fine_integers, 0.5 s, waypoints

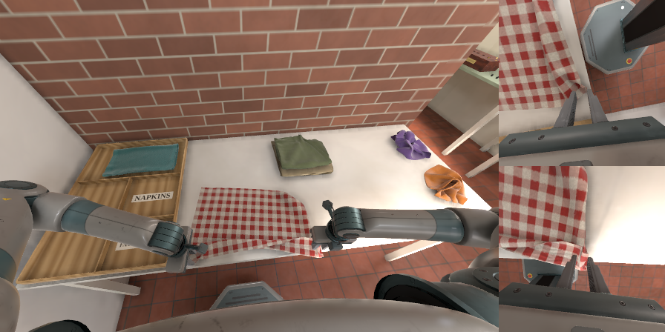R 300 -301 835, 3 0 -100, -10 -99 -1, 27. L 314 188 834, 3 0 -100, -99 11 -3, 27. Base. Head -7 51. Camera 130 -9 1576, 63 -7 -78, -11 -99 0
30013,-30112,83493,-31327,1609,-518,2667,31389,18802,83417,-20835,23174,-365,2690,0,0,0,-1137,8838

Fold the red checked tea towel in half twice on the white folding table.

32518,-30370,88312,-31429,366,-1,3167,30396,19041,86380,-21544,22879,-81,3190,4,-2,1,-1137,8838
